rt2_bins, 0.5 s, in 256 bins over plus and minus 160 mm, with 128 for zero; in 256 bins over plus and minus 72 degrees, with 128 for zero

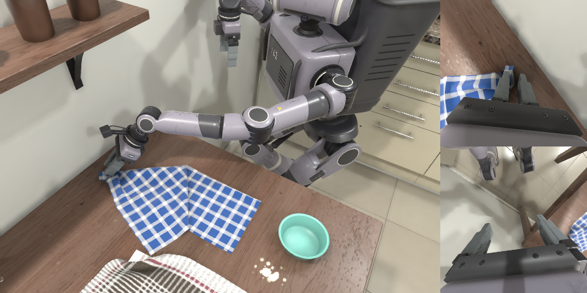R 341 18 978, 0 0 -100, 0 100 0, 94. L 755 266 787, 66 2 -75, 5 -100 2, 21. Camera 588 935 1486, -17 -69 -70, -97 22 2

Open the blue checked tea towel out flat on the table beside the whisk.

0 128 128 128 128 128 128 0 82 154 169 133 150 118 198
